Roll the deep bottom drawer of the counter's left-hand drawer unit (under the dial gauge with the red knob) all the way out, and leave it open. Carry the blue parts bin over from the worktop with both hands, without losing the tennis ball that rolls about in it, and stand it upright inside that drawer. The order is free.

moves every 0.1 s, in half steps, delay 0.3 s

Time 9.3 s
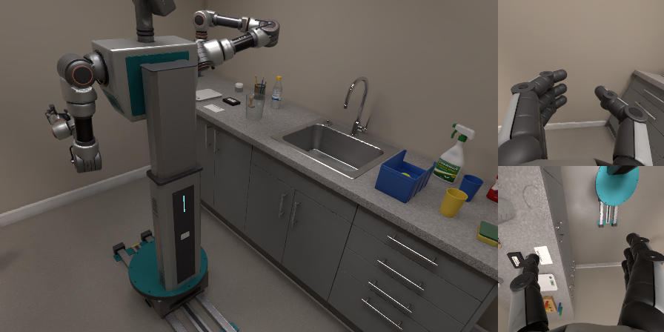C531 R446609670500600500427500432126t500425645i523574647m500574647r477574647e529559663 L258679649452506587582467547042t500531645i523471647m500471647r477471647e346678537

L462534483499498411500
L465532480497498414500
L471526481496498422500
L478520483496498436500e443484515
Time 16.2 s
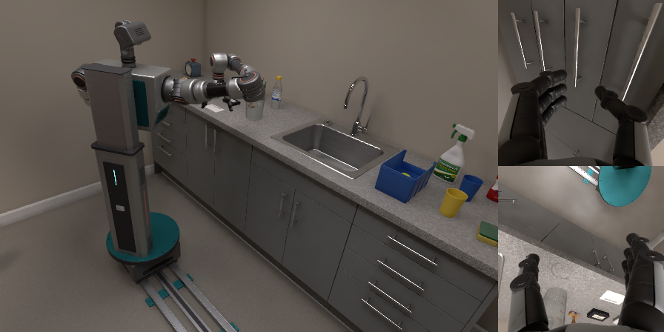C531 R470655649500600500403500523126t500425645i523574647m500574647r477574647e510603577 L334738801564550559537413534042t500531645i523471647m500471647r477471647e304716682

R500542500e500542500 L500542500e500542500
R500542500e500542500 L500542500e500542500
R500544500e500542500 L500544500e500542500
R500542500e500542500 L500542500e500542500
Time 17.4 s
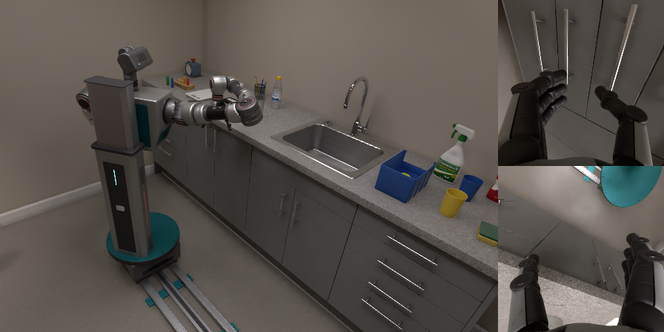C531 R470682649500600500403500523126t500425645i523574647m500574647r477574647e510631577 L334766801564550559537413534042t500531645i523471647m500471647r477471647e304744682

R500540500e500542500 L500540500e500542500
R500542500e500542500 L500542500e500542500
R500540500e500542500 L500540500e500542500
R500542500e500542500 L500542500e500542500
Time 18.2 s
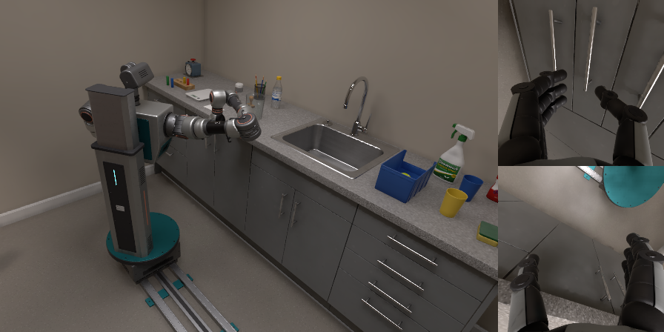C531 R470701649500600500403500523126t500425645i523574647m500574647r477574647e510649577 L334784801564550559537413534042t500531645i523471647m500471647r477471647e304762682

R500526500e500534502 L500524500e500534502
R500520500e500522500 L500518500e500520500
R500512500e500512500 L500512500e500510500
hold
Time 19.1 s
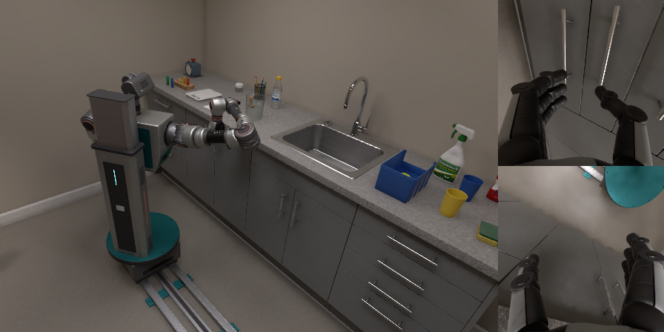C531 R470709649500600500403500523126t500425645i523574647m500574647r477574647e510659577 L334793801564550559537413534042t500531645i523471647m500471647r477471647e304772682

R500532500e500534500 L500534500e500534500
R500544500e500544500 L500544500e500544500
R502548500e500542498 L500548500e500542500
R500546500e500540498 L500544500e500540500
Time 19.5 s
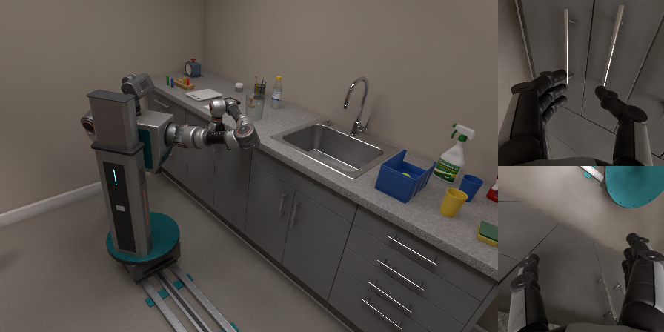C531 R470713649500600500403500523126t500425645i523574647m500574647r477574647e510663577 L334797801564550559537413534042t500531645i523471647m500471647r477471647e304776682

R500534500e500538500 L500534500e500540500
R500518500e500528502 L500518500e500528502
hold
R500500500
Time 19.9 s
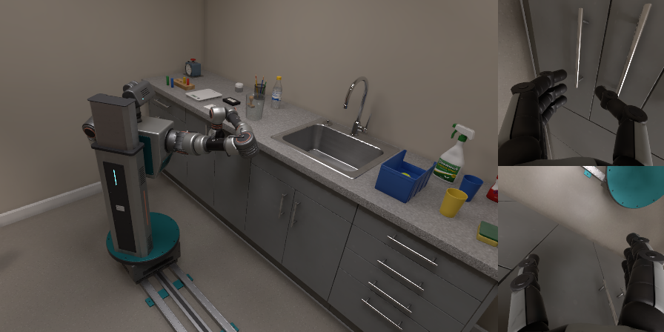C531 R470722649500600500403500523126t500425645i523574647m500574647r477574647e510672577 L334806801564550559537413534042t500531645i523471647m500471647r477471647e304785682

hold
hold
L505504505
L509508511t500498499i500502499m500502499r500502499
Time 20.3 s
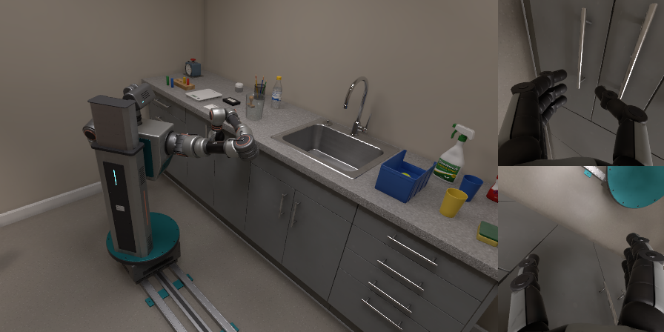C531 R470723649500600500403500523126t500425645i523574647m500574647r477574647e510673577 L334807801564550559537413534042t500531645i523471647m500471647r477471647e304786682

L518516518t500499500
L528524527t500498500i500502500m500502500r500502500
L537532538t500497500i500502500m500502500r500502500
L544538545t500498500
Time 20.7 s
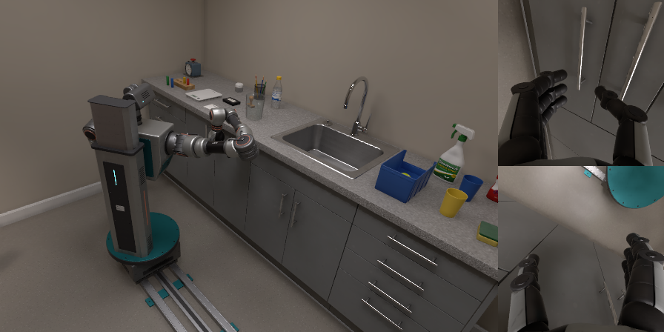C531 R470723649500600500403500523126t500425645i523574647m500574647r477574647e510673577 L337809803564550559537413534040t500530645i523472646m500472646r477472646e306785684

L544540547t500496500i500502500m500502500r500502500
L542538543t500492498i500504499m500504499r500504499
L537530536t500498500i500501500m500501500r500501500
L532524530t500501500
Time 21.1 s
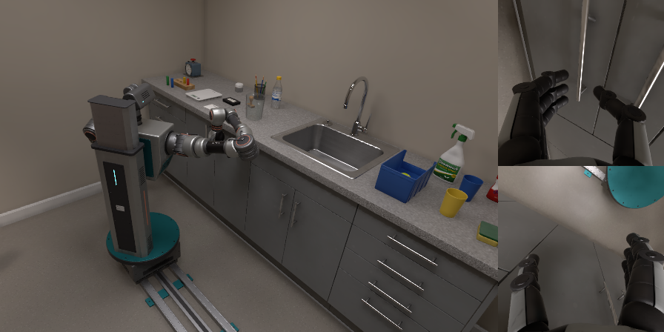C531 R470723649500600500403500523126t500425645i523574647m500574647r477574647e510673577 L345816813564550558537413534036t500528645i523474647m500474647r477474647e311781693

L528522527
L525522523
L518516518
L512510513
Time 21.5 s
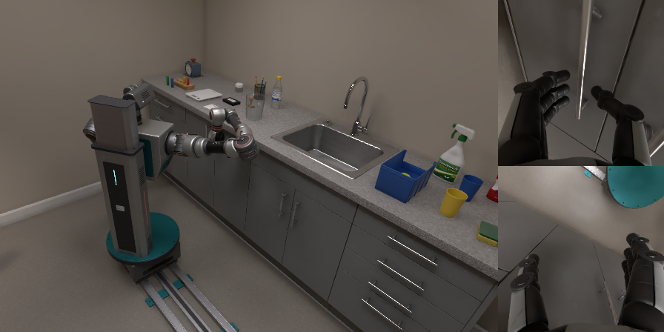C531 R470723649500600500403500523126t500425645i523574647m500574647r477574647e510673577 L353822820564550559537413534033t500525645i523475646m500475646r477475646e314775702

L507504505
hold
hold
Lt500498500i500502500m500502500r500502500
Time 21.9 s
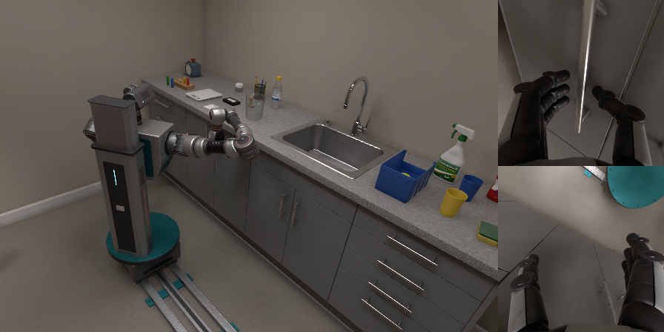C531 R470723649500600500403500523126t500425645i523574647m500574647r477574647e510673577 L356825823564550559537413534033t500526645i523475646m500475646r477475646e316772706

Lt500496500i500505500m500505500r500505500
hold
Lt500496500i500505500m500505500r500505500
Lt500496500i500505500m500505500r500505500
Lt500496500i500505500m500505500r500505500
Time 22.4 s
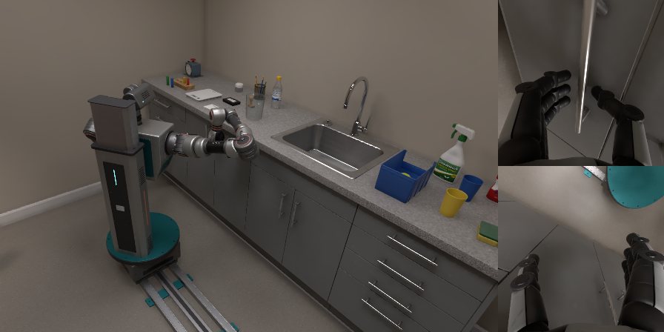C531 R470723649500600500403500523126t500425645i523574647m500574647r477574647e510673577 L356825823564550559537413534027t500523645i523478646m500478646r477478646e316772706

Lt500496500i500505500m500505500r500505500
Lt500496500i500505500m500505500r500505500
Lt500496500i500505500m500505500r500505500
Lt500496500i500505500m500505500r500505500
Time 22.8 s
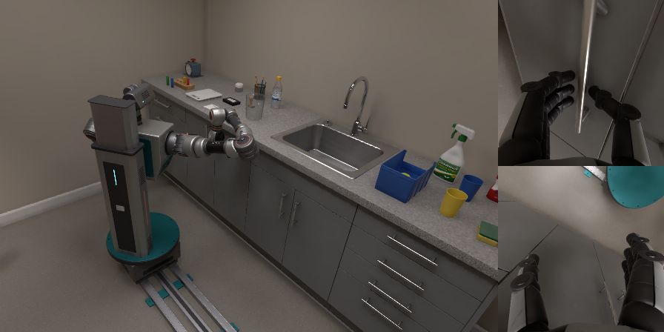C531 R470723649500600500403500523126t500425645i523574647m500574647r477574647e510673577 L356825823564550559537413534018t500519644i523484646m500484646r477484646e316772706

Lt500496500i500505500m500505500r500505500
Lt500496500i500505500m500505500r500505500
Lt500496500i500505500m500505500r500505500
Lt500496500i500505500m500505500r500505500
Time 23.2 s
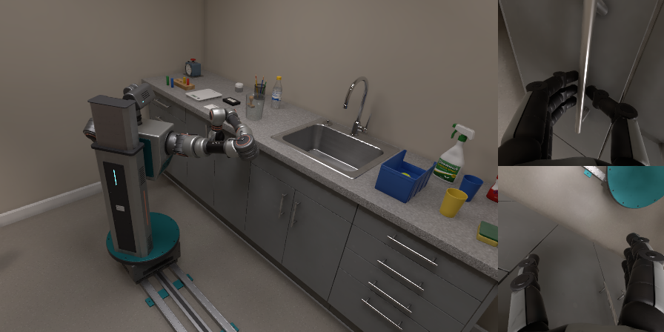C531 R470723649500600500403500523126t500425645i523574647m500574647r477574647e510673577 L356825823564550559537413534008t500515644i523489647m500489647r477489647e316772706

Lt500496501
Lt500496501
Lt500496500
L496500497t500497499i500502500m500503499r500502500
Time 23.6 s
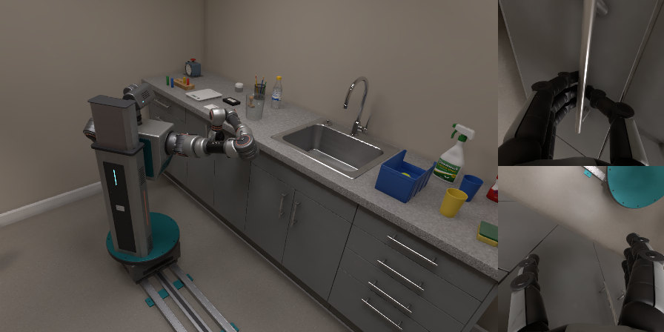C531 R470723649500600500403500523126t500425645i523574647m500574647r477574647e510673577 L356825823564550559537413534000t500511645i523495647m500495647r477495647e316772706

L487500490t500490495i500505498m500507497r500505498
L475500477t500482490i500510495m500512495r500510495
L461502465t500475485i500513493m500514493r500513493
L443500449i500512494m500513494r500512494
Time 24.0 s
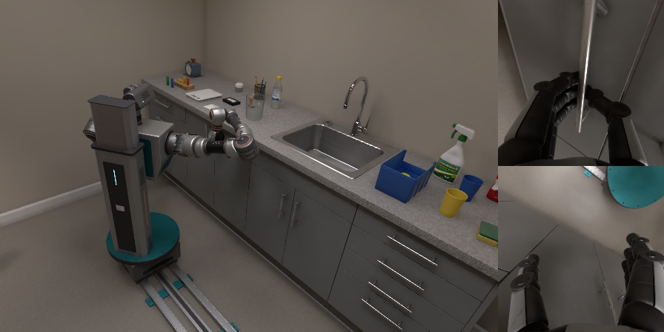C531 R470723649500600500403500523126t500425645i523574647m500574647r477574647e510673577 L355825822564550559537413534000t500510646i523496647m500495647r477496647e316773705

L432500436t500476486
L423500431
L420500427t500481489e448538424
L418500426t500481489m500514493e446532422
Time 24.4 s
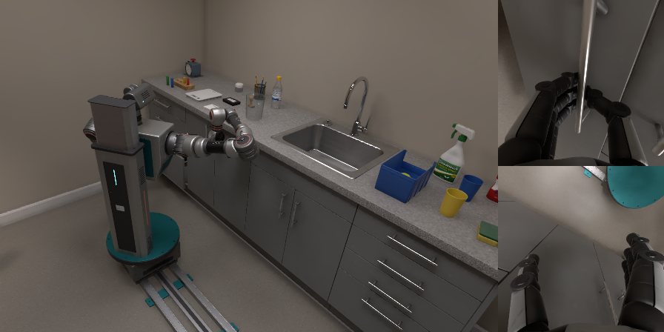C531 R470723649500600500403500523126t500425645i523574647m500574647r477574647e510673577 L345825812563550559537414534000t500506643i523500645m500497647r477500645e311780694

L418500426e448526426
L418500426r500508496e449520428
L418498426i500508496e449514428
L418498426e449508430
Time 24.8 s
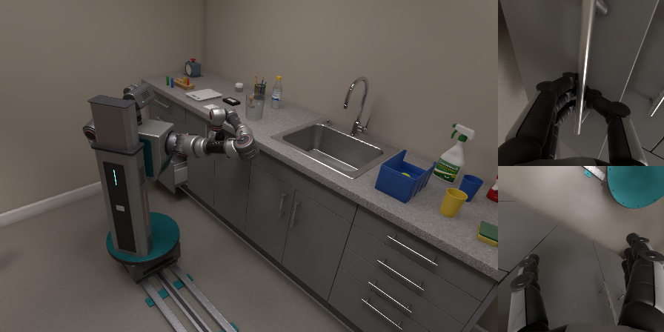C531 R470723649500600500403500523126t500425645i523574647m500574647r477574647e510673577 L328825797563550559537414534000t500506643i523501645m500494648r477501645e300787678

L418498426e449504430
L416498426
L416498426
L418498426500500500500
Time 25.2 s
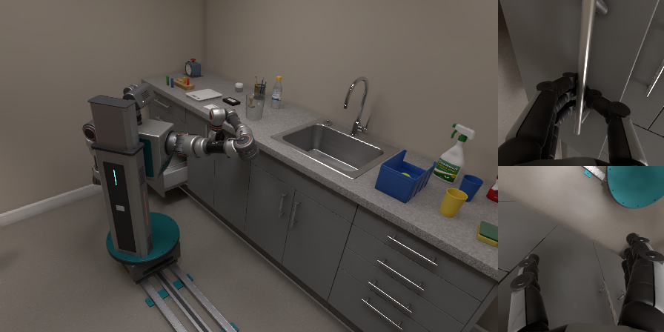C531 R470723649500600500403500523126t500425645i523574647m500574647r477574647e510673577 L311825781563550559537414534000t500505643i523501645m500494648r477501645e290790663

L418498426
L418498426
L418498426
L423498431
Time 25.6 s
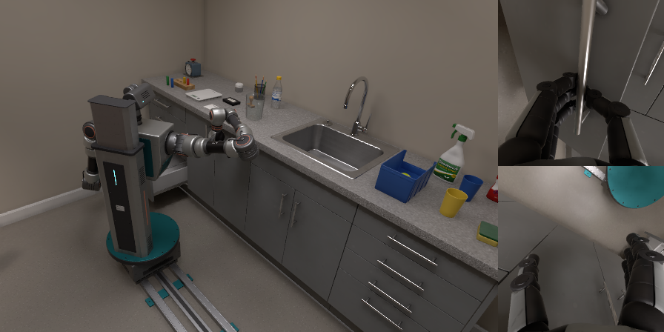C531 R470723649500600500403500523126t500425645i523574647m500574647r477574647e510673577 L295825765563550559537414534000t500505643i523501645m500494648r477501645e281789648

L432498438
L443498451
L455498461
L466498470
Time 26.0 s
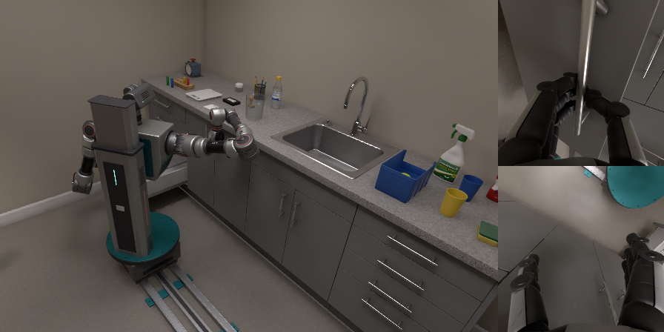C531 R470723649500600500403500523126t500425645i523574647m500574647r477574647e510673577 L279825751563550559537414534000t500505643i523501645m500493648r477501644e273785637

L473498477r500506497
L478498483
L484498486i500506497
L489498491
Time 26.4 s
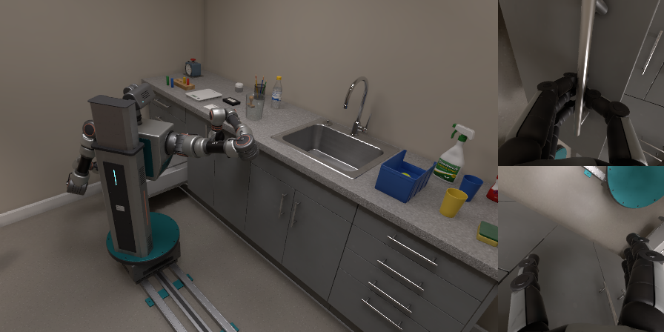C531 R470723649500600500403500523126t500425645i523574647m500574647r477574647e510673577 L272825744563550559537413534000t500504643i523502644m500493648r477502644e269783632

hold
hold
Lt500486492i500505498m500513494r500505498
L494496497t500495497i500502499m500505498r500502499
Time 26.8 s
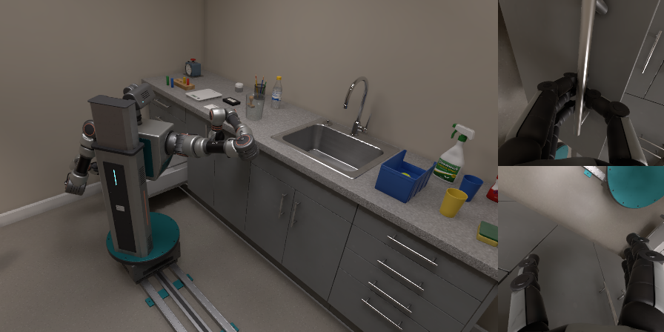C531 R470723649500600500403500523126t500425645i523574647m500574647r477574647e510673577 L270825742564550559537413534000t500504643i523502644m500493648r477502644e269783631

L491494493t500501500i500499500m500499500r500499500
L487492492t500501500m500499500
L480486482t500501499i500499499m500498499r500499499
L473476475t500498499i500502499m500501500r500502499
L466454472t500499498i500502497m500497500r500502497
L466430472t500498498i500504496m500497500r500504496
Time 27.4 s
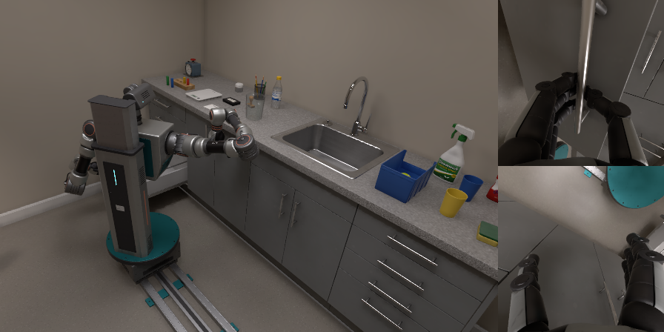C531 R470723649500600500403500523126t500425645i523574647m500574647r477574647e510673577 L269824741564550559537413534000t500509644i523496647m500491648r477496647e268782630

L482402484t500506498i500498496m500496496r500499496
L508404503t500505501i500497499m500500498r500498499
L534412516502502502500t500510502i500491501m500496499r500491501
L555422519502502504500t500513502i500489501m500492500r500488501e507506505
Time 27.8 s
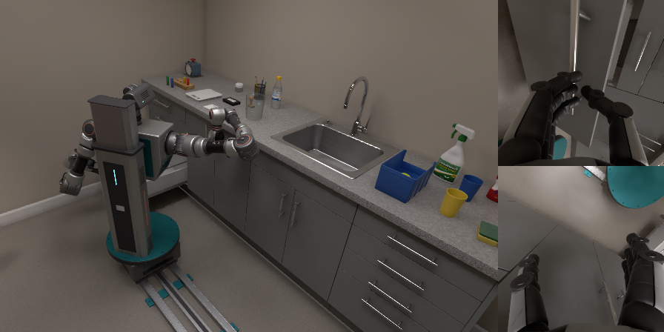C531 R470723649500600500403500523126t500425645i523574647m500574647r477574647e510673577 L263811736563550559537414534005t500510643i523493645m500487648r477493645e264779625

L579442522505504509500t500517501i500484501m500486500r500483501
L598464524510508513500t500512501m500489500
L606478523510508515500t500507500i500492500
L608486523510508515500t500501500i500498500m500499500r500499500
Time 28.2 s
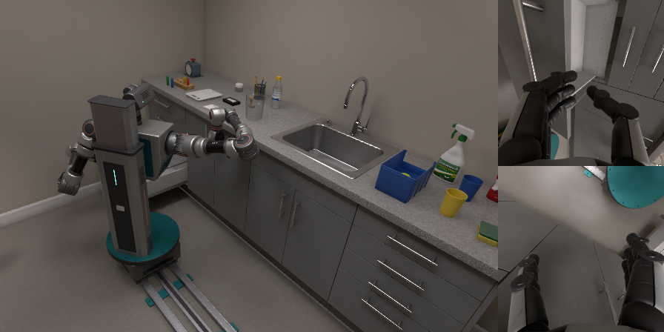C531 R470723649500600500403500523126t500425645i523574647m500574647r477574647e510673577 L275795740562552559541415532026t500523645i523480646m500479647r477480647e264779625

L610490523510508515500t500502500i500498500m500499500r500498500
L610490523508506517500m500499500
L610490523508506517500
L608490523508506515500
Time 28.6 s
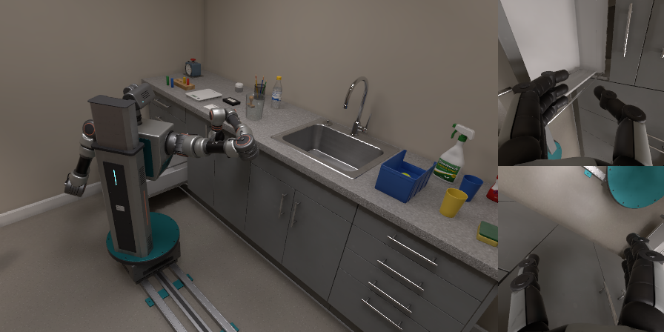C531 R470723649500600500403500523126t500425645i523574647m500574647r477574647e510673577 L298791746559555559553418523038t500529645i523473647m500473647r477473647e272784629

L607490521508508515500
L609488521510508517500i500499500m500499500
L609486519510508517500
L609482517510508519500
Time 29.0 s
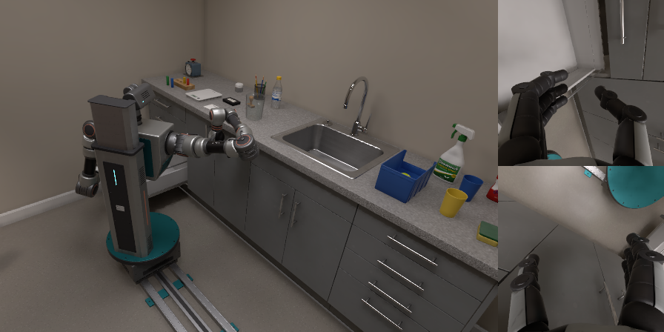C531 R470723649500600500403500523126t500425645i523574647m500574647r477574647e510673577 L322789750555559560564425515040t500530645i523472647m500472647r477471647e285789637

L607478515511510521500
L606474511513510523500
L601466503513510527500
L595458498516512528500e550498546
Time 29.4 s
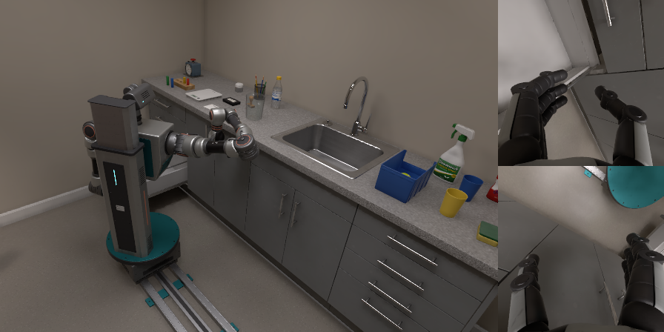C531 R470723649500600500403500523126t500425645i523574647m500574647r477574647e510673577 L346785754550561561575434505041t500530645i523471647m500471647r477471647e301792647

L577452490516514530500e534496546
L558450481516514530500e530494543
L539444471516514530500e521494538
L524440465516514530500e517494538
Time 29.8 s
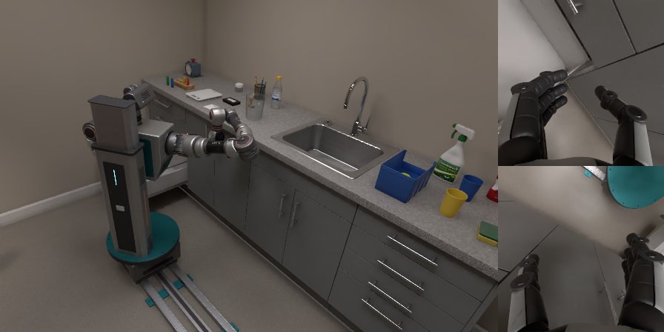C531 R470723649500600500403500523126t500425645i523574647m500574647r477574647e510673577 L366776754542564564587452491041t500530645i523471647m500471647r477471647e313791656

L516440464516514528500e515492540
L512444464514512529500e517490542
L508450471511510525500e517488538
L507460477508510519500e516490532
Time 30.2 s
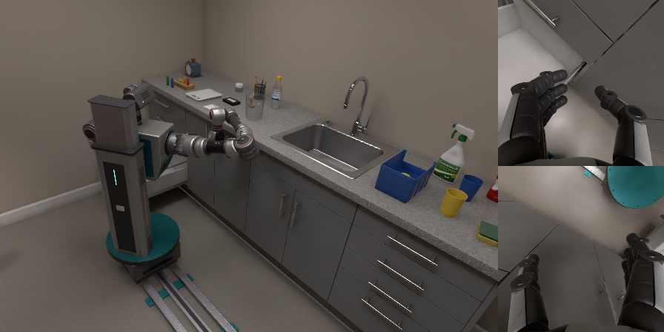C531 R470723649500600500403500523126t500425645i523574647m500574647r477574647e510673577 L372764746534564569594475477041t500530645i523471647m500471647r477471647e317790664

L506474483506506513500e513494523
L505486489503504508500
L501492496
L500498500
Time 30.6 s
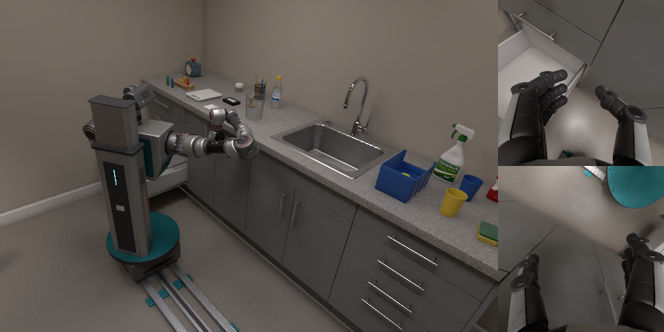C531 R470723649500600500403500523126t500425645i523574647m500574647r477574647e510673577 L373755741528564572595492470041t500530645i523471647m500471647r477471647e320788671

L500500502500500500500
hold
L500500500
R500496500 L500498500
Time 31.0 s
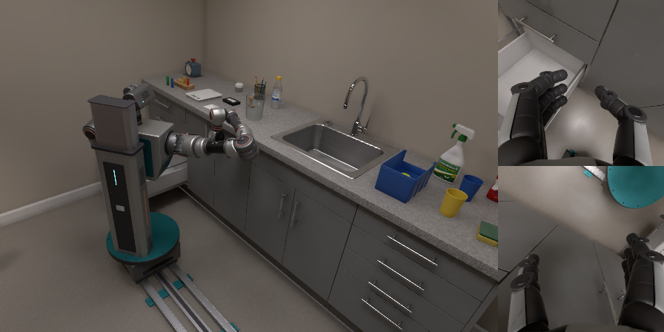C531 R470723649500600500403500523126t500425645i523574647m500574647r477574647e510673577 L374754741528564572595493469041t500530645i523471647m500471647r477471647e321787672

R500490500e500490500 L500492500e500490500
R500484500e500482500 L500484500e498482500
R500478500e500474500 L500478500e498476498
R500472500e500470500 L500472500e500472498
R500466500e500464500 L500466500e500464500
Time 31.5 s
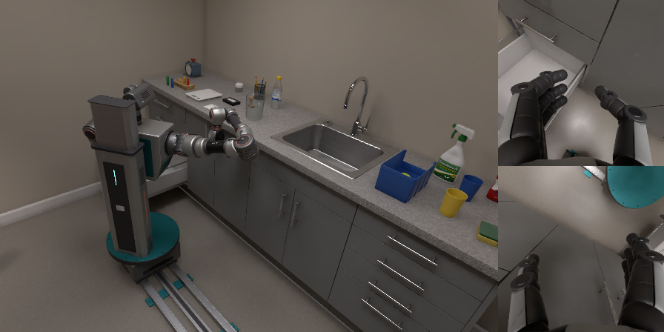C531 R470721649500600500403500523126t500425645i523574647m500574647r477574647e510671577 L374752741528564572595493469041t500530645i523471647m500471647r477471647e321785672

R500460500e500462500 L500460498e500460502
R500454500e500460502 L500454500e504458503
R500450500e500458502 L500448500e511456507
R500454500e500458502 L500452500e509456505
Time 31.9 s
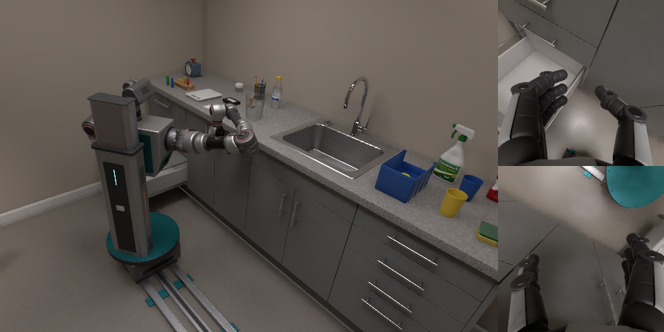C531 R470714649500600500403500523126t500425645i523574647m500574647r477574647e510664577 L374746740528564572595493469041t500530645i523471647m500471647r477471647e321778672

R500460500e500460500 L500460500e500460500
R500462500e500460500 L500462500e498460498
R500458500e500458500 L500458500e500458500
R500458500e500458502 L500458500e500458502
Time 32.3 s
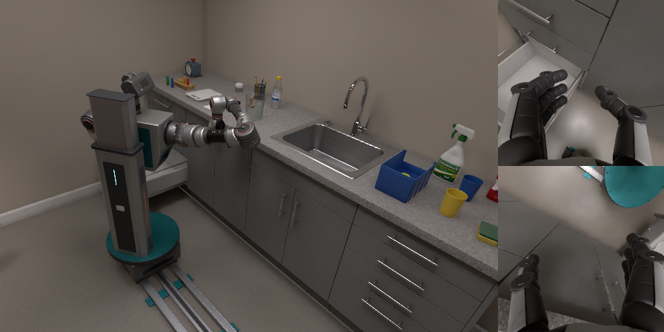C531 R470704649500600500403500523126t500425645i523574647m500574647r477574647e510655577 L374735740528564572595493469041t500530645i523471647m500471647r477471647e323769673

R500462500e500460500 L500462500e498460500
R500460500e500460500 L500460500e500460500
R500460500e500460500 L500460500e500460498
R500460500e500460502 L500458500e500460500
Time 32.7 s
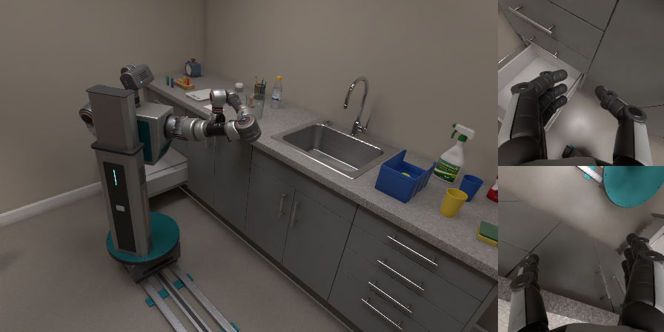C531 R470695649500600500403500523126t500425645i523574647m500574647r477574647e510646577 L374726740528564572595493469041t500530645i523471647m500471647r477471647e322760673

R500460500e500460500 L498460500e498460500
R500460500e500458500 L500462500e498460498
R500458500e500458500 L500460500e500458500
R500458500e500458500 L500458500e500458500
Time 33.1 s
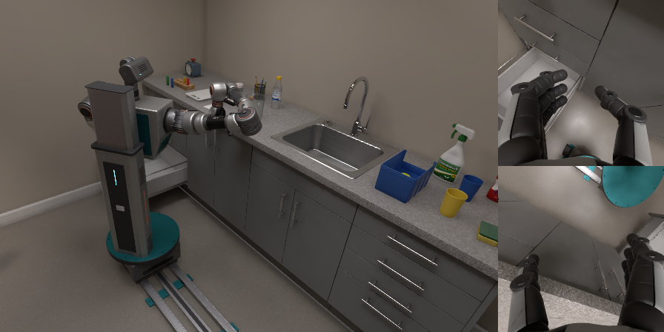C531 R470686649500600500403500523126t500425645i523574647m500574647r477574647e510637577 L374717740528564572595493469041t500530645i523471647m500471647r477471647e322751673

R500458500e500458502 L500456500e502458502
R500458500e500458502 L500458500e502458502
R500460500e500460500 L500460500e500460500
R500462500e500460500 L500460500e500460500
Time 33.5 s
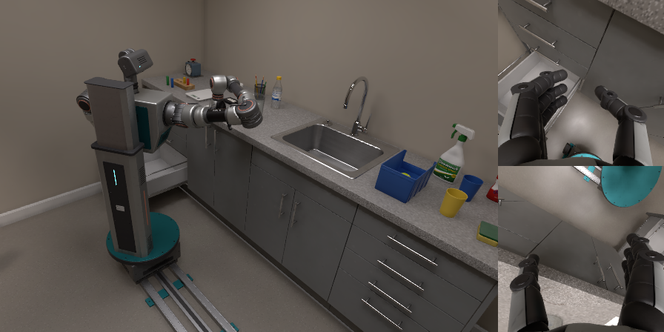C531 R470677649500600500403500523126t500425645i523574647m500574647r477574647e510628577 L374708740528564572595493469041t500530645i523471647m500471647r477471647e323742673

R500462500e500460500 L500462500e500460500
R500460500e500460500 L500462500e500460500
R500460500e500460500 L500462500e500460500
R500462500e500460500 L500460500e500460500
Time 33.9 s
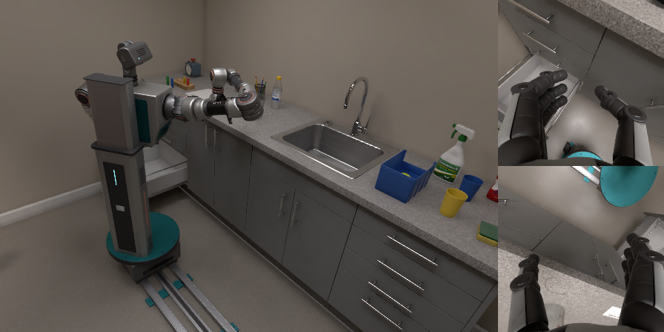C531 R470668649500600500403500523126t500425645i523574647m500574647r477574647e510619577 L374699740528564572595493469041t500530645i523471647m500471647r477471647e323733673

R500462500e500460500 L500462500e498460498
R500460500e500460502 L500460500e500460500
R500460500e500460502 L500460500e500460500
R500460500e500460500 L500458500e500460500
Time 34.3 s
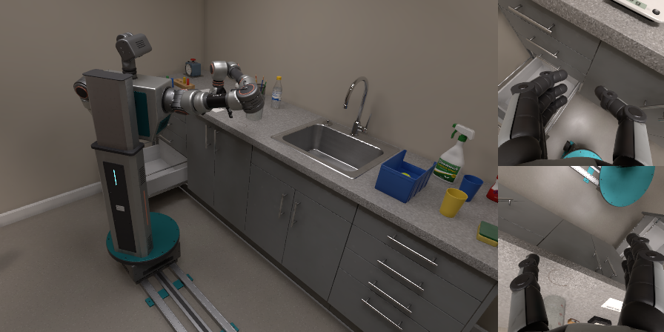C531 R470660649500600500403500523126t500425645i523574647m500574647r477574647e510610577 L374691740528564572595493469041t500530645i523471647m500471647r477471647e322724673

R500458500e500460500 L500458500e500458500
R500458500e500458500 L500458500e500458500
R500460500e500458500 L500460500e500458498
R500458500e500458500 L500460500e500458500
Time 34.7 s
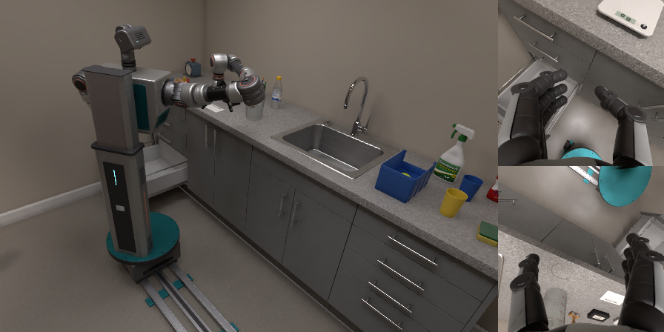C531 R470651649500600500403500523126t500425645i523574647m500574647r477574647e510601577 L374682740528564572595493469041t500530645i523471647m500471647r477471647e323715673

R500460500e500458500 L500460500e498460500
R500462500e500460500 L500460500e498460500
R500460500e500460500 L500460500e500460500
R500458500e500460500 L500458500e502460500
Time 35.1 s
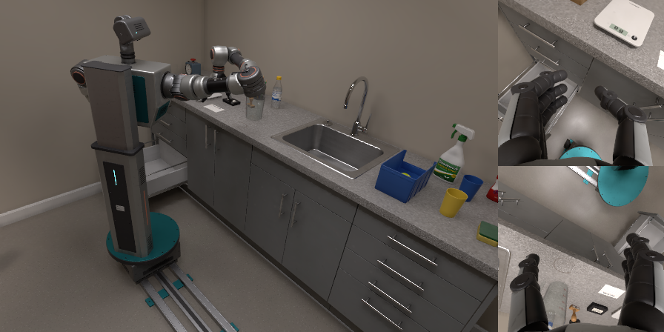C531 R470642649500600500403500523126t500425645i523574647m500574647r477574647e510592577 L374673740528564572595493469041t500530645i523471647m500471647r477471647e322706673

R500460500e500460500 L500460500e500460500
R500460500e500460500 L500462500e498460500
R500462500e500460500 L500464500e498460498
R500468500e500460500 L500466500e493462495
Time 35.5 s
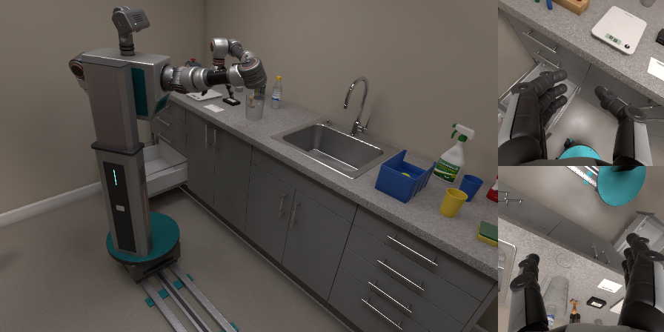C531 R470633649500600500403500523126t500425645i523574647m500574647r477574647e510583577 L374664740528564572595493469041t500530645i523471647m500471647r477471647e322697673

R500474500e500464500 L500474500e491466493
R500480500e500474500 L500480500e493476495
R500486500e500486500 L500486500e500486498
Re500494500 Le502494502
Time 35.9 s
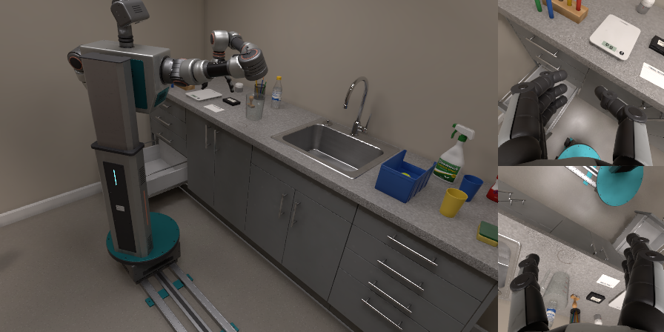C531 R470625649500600500403500523126t500425645i523574647m500574647r477574647e510575577 L374656740528564572595493469041t500530645i523471647m500471647r477471647e321689672

hold
R500498500
hold
hold
